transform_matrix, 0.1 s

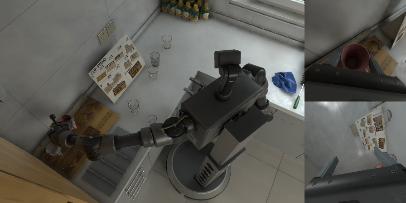R 342 -84 196, 90 39 20, 12 21 -97, 110. L 614 678 171, 67 -35 -65, -46 -89 0, 74. Base. Camera -235 544 1468, 42 -25 -87, -58 -81 -5
right matrix: 0.415 0.122 0.901 0.342 -0.898 0.211 0.385 -0.084 -0.143 -0.970 0.197 0.196; gripper: 0.110
left matrix: 0.580 -0.458 0.674 0.614 -0.297 -0.889 -0.349 0.678 0.759 0.002 -0.651 0.171; gripper: 0.074
base: 0.000 0.000 0.000

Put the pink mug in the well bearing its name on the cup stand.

right matrix: 0.415 0.122 0.901 0.342 -0.898 0.211 0.385 -0.084 -0.144 -0.970 0.197 0.196
left matrix: 0.580 -0.457 0.675 0.614 -0.296 -0.890 -0.348 0.678 0.759 0.002 -0.651 0.147; gripper: 0.064
